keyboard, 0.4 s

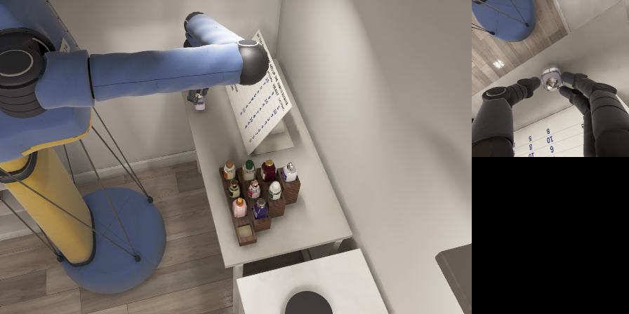R -144 1372 1218, 0 100 0, 34 0 94, 36, tips 0 -30 176, 15 29 178, -15 29 178. Base. Camera 1456, 1 83 55, 100 -1 0

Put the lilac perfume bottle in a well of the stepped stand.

> x22 thumb 0 12 0 index 0 -12 0 middle 0 -13 0
